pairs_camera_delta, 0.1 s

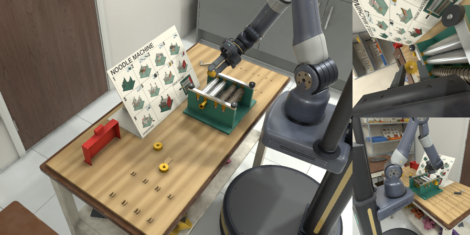R 146 -185 1411, -73 68 -2, 37 41 83, 33. Base. Camera 1791, 1 -73 -69

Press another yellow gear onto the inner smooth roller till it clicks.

position x=+41 y=-39 z=+25 rotation rx=-8.0 ry=+1.7 rz=+0.9 grip=-33 | base forward=+0 left=+0 turn_left=+0.0
